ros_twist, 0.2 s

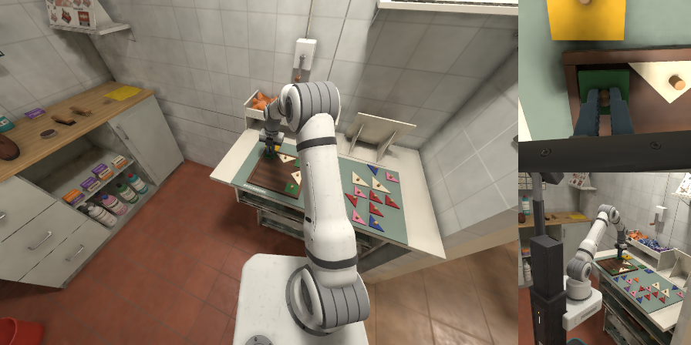R 662 147 48, 0 0 -100, -26 -96 0, 10. Base. Camera 1 156 662, 64 5 -76, 8 -100 0

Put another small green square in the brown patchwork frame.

twist: {linear: {x: 0.007, y: 0.001, z: -0.035}, angular: {x: 0.00, y: 0.00, z: 0.00}}
gripper: {position: 0.000}
cmd_vel: {linear: {x: 0.000, y: 0.000}, angular: {z: 0.00}}
